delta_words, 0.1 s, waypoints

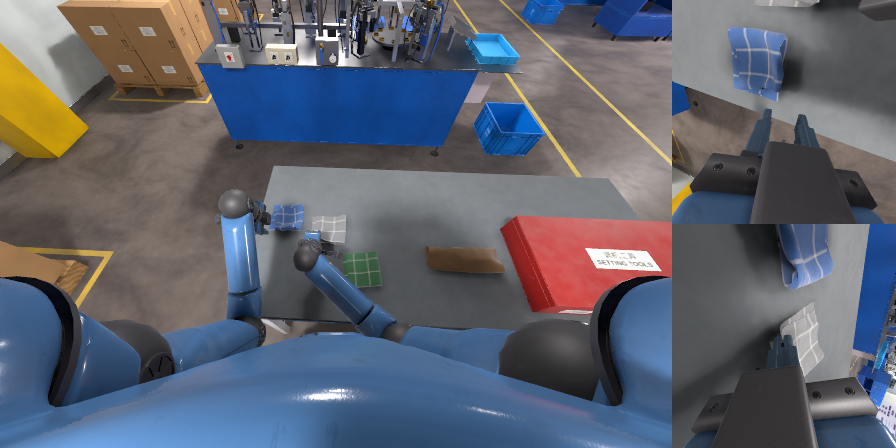R -76 747 403, 3 73 68, 3 -68 73, 2. L -247 658 404, 1 95 31, -4 31 -95, 35. Base. Head 0 58. Camera 1582, 0 85 53, 100 0 0

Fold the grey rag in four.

R right 0 tipaway 0 open 15 L right 0 tipaway 1 B499499500
